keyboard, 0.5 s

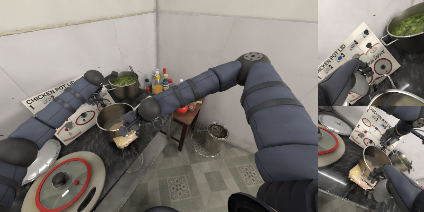R -115 456 321, 0 100 0, -77 0 64, 27, tips 15 25 124, 24 69 125, 7 65 124, -10 40 66, -21 39 59. L -326 440 493, 0 100 0, 77 0 -64, 28, tips 15 -26 125, 21 -68 125, 4 -69 125, -12 -69 122, -27 -71 109. Base. Head -18 43. Camera 578, 0 68 73, 100 0 0

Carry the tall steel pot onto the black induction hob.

R> f6 s1 z3 middle 0 3 2 L> a1 f21 w2
